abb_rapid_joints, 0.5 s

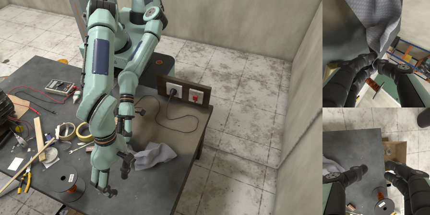R joints 34 43 -39 50 -4 72 18, 498 -859 614, 12 -21 -97, -19 -96 19, 40, tips 0 -32 177, 15 30 178, -15 31 178. L joints -49 105 49 46 63 -29 100, 389 -670 480, 30 -80 -53, 60 -27 75, 0, tips 0 0 175, 15 -6 178, -15 -7 179. Torso joints 136. Camera 776 -1068 1305, -30 59 -75, 91 41 -4
T_ROB_R: MoveAbsJ [34.2,43.0,-38.8,50.2,-3.7,72.4,17.6], vmax, fine, tool0;
T_ROB_R: g_MoveTo 40.1;
T_ROB_R: Set_thumb [0.0,-31.9,176.8];
T_ROB_R: Set_index [15.2,30.4,178.1];
T_ROB_R: Set_middle [-15.2,31.0,178.0];
T_ROB_L: MoveAbsJ [-49.1,104.9,49.5,45.8,63.2,-28.6,100.0], vmax, fine, tool0;
T_ROB_L: g_MoveTo 0.0;
T_ROB_L: Set_thumb [0.0,0.5,174.7];
T_ROB_L: Set_index [15.2,-6.2,178.3];
T_ROB_L: Set_middle [-15.2,-7.2,179.2];
Set_torso [135.8];

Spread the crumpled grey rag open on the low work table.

T_ROB_R: MoveAbsJ [34.3,43.2,-38.8,49.8,-3.6,72.5,17.7], vmax, fine, tool0;
T_ROB_R: g_MoveTo 40.2;
T_ROB_R: Set_thumb [0.0,-31.9,176.9];
T_ROB_R: Set_index [15.2,30.3,178.1];
T_ROB_R: Set_middle [-15.2,31.1,177.9];
T_ROB_L: MoveAbsJ [-50.0,105.4,48.4,44.7,64.9,-27.5,95.9], vmax, fine, tool0;
T_ROB_L: Set_thumb [0.0,-24.8,158.5];
T_ROB_L: Set_index [15.2,17.1,165.9];
T_ROB_L: Set_middle [-15.2,17.7,166.1];
